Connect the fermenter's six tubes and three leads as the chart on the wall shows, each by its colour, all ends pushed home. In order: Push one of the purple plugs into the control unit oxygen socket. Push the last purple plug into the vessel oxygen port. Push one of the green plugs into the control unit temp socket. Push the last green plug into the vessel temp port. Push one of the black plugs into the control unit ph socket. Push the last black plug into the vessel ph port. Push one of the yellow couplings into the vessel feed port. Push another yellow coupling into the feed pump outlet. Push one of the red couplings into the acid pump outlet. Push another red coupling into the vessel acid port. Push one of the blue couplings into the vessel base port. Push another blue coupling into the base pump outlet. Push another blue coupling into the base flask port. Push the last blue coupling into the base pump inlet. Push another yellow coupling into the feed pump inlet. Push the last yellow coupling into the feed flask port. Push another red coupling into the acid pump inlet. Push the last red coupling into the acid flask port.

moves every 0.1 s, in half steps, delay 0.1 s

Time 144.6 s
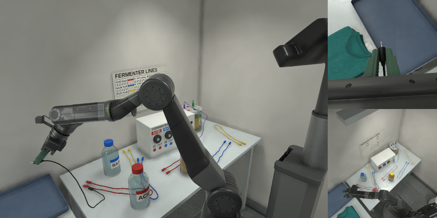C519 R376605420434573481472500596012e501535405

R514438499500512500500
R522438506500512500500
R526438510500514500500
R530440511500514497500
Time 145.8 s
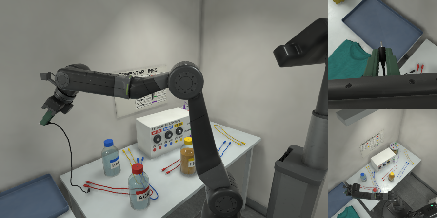C519 R392566425433574503504500600012e522526400

R529438515500516500500
R528440517500518500500
R528444519500518500500
R531444522500518500500
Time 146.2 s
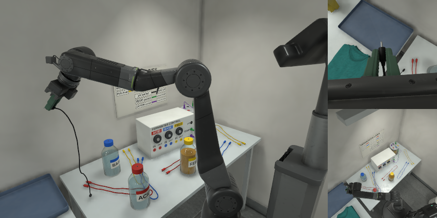C519 R398552428434574511517500599012e526525400

R531446525500518500500
R533446526500518500500
R532446531500520500500
R530444532500520500500
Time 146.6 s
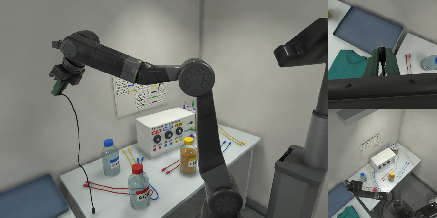C519 R405540434436574520531500595012e527525400

R530446532500520500500
R530448529500520500500
R530450526500518500500
R530456524500516500500
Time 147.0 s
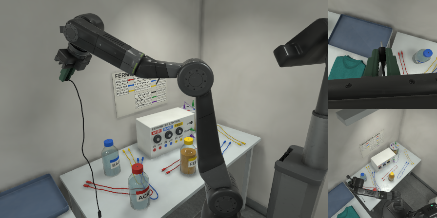C519 R411528441440574529545501589012e526525400

R524462521501512498500
R518470516501510498500
R512480511500508500500
R509488505
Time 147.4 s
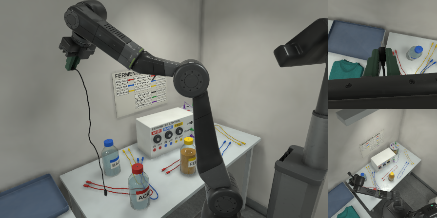C519 R415521445443574535553500585012e523526401

R506492502500502500500
hold
hold
hold
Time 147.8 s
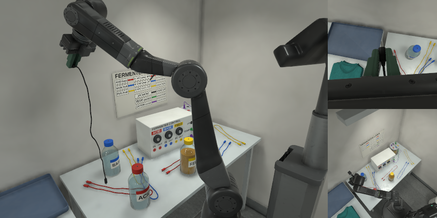C519 R416520445444574536554500584012e522526401

hold
hold
hold
R504500501
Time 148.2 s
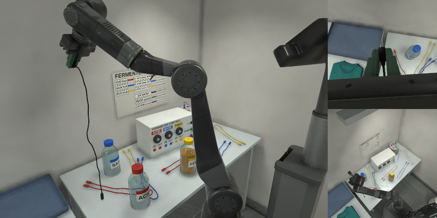C519 R416520445444574536554500584012e522526401

hold
R504498501
hold
hold
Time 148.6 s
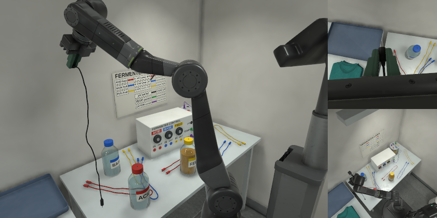C519 R416520445444574536554500584012e523526401

hold
hold
hold
hold
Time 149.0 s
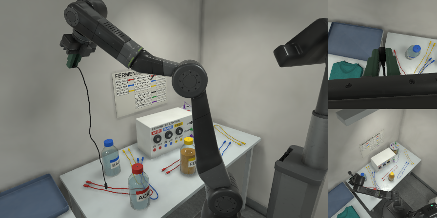C519 R416520445444574536554500584012e523526401

hold
hold
hold
hold
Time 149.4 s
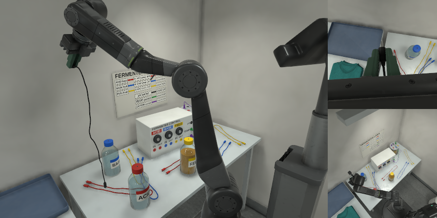C519 R416520445444574536554500584012e523526401

hold
hold
hold
hold
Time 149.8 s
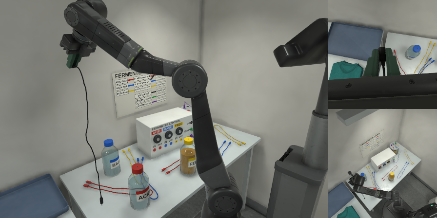C519 R416520445444574536554500584012e523526401

hold
hold
hold
hold
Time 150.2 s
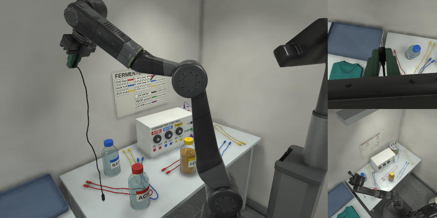C519 R416520445444574536554500584012e523526401

hold
hold
hold
hold
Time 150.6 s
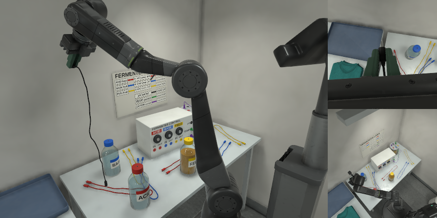C519 R416520445444574536554500584012e523526401

hold
hold
hold
hold
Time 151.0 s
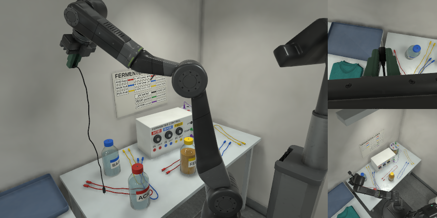C519 R416520445444574536554500584012e523526401

R506498502
R508498507
R509498511
R509500514500502500500
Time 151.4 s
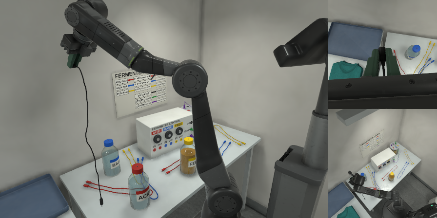C519 R416520446444574536554500584012e523526401

R514500518
R518498522500502500500
R522498527500504500500
R522500530500504500500
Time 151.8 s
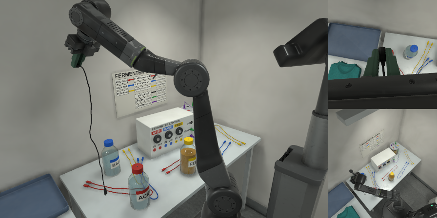C519 R419520451444574537555500583012e525525402

R526500534500504500500
R531496538500504500500
R535496542500504500500
R535500545500506500500
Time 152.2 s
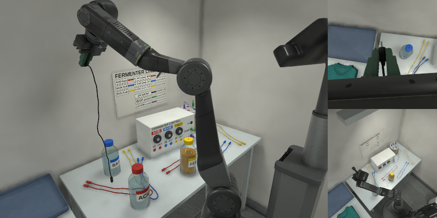C519 R425520458445574538558500582012e529525404

R540500548500506500500
R544500552500506500500
R547498555500506500500
R548496558
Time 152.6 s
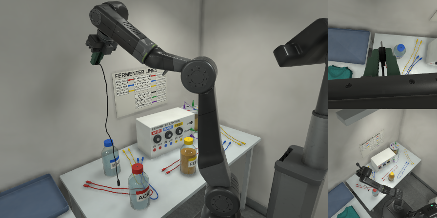C519 R433520470447574540561501579012e533524405

R548498558500504500500
R549498554502506501500
R550498552503506500500
R553500552501506498500
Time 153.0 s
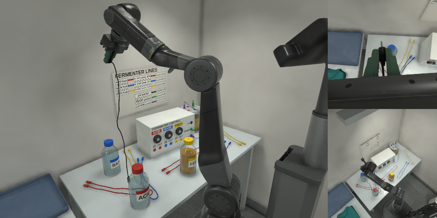C519 R443520482448574543564501577012e536523407

R554502548
R557500545500504500500
R558498546500504500500
R557498547500504500500
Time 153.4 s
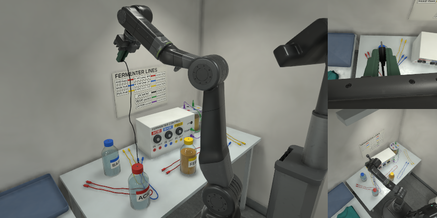C519 R455520493449574544566500575012e539523409

R556498549500504500500
R556500549500504500500
R556502549500504500500
R556502549500506500500
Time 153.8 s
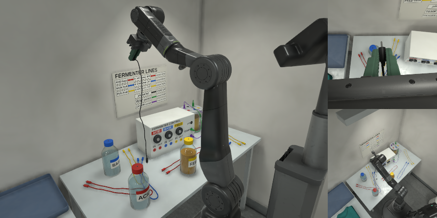C519 R468520505450574545568501573012e541523411

R554500550
R553498549501504498500
R553498546501504498500
R551500542500504500500
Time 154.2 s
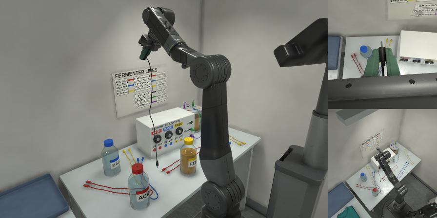C519 R479521516452574547570500571012e541524416

R547500541500504500500
R541500539
R538498533500502500500
R536498529500504500500
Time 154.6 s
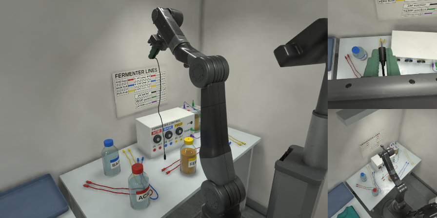C519 R489521525453574548572500570012e541525422

R530500526
R526500525
R526500522501502498500
R524500515
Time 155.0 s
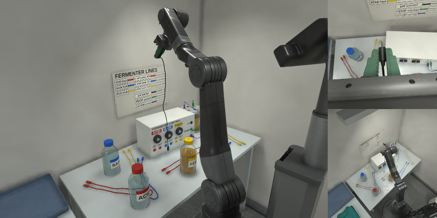C519 R496521532454574548573500569012e541526426

R519498509500502500500
R515498508
R509498505
R506498502
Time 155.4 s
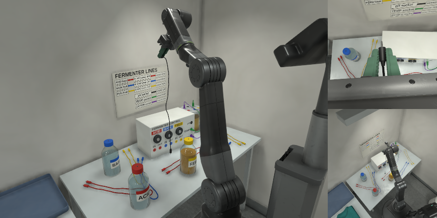C519 R500521534455574549574500568012e541527428

hold
hold
hold
hold
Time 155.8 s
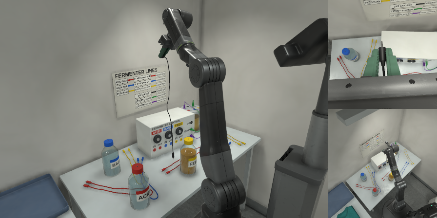C519 R500521535455574549574500568012e541527429

hold
R498498493
hold
hold
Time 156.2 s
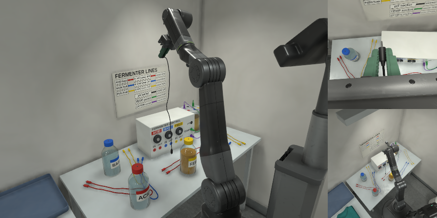C519 R500521534455574549574500568012e541527428

hold
hold
R500498497
hold
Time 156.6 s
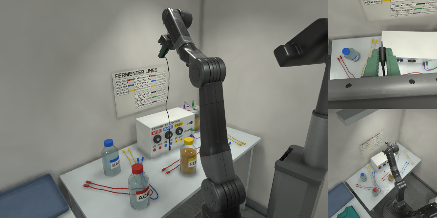C519 R500521534455574549574500568012e541527428

hold
hold
hold
hold
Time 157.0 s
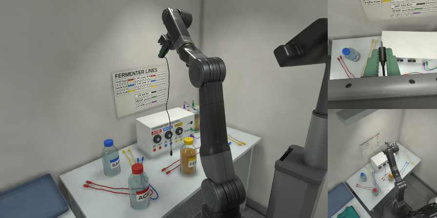C519 R500521534455574549574500568012e541527428

hold
hold
hold
hold
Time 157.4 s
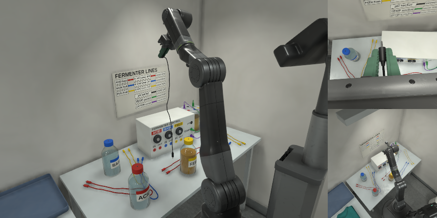C519 R500521534455574549574500568012e541527428

hold
hold
hold
hold
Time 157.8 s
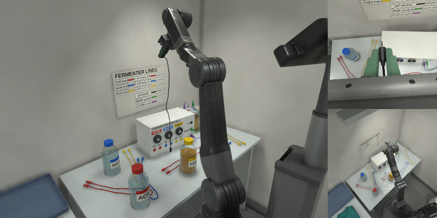C519 R500521534455574549574500568012e541527428

hold
B500498500
B500491500
B500480500
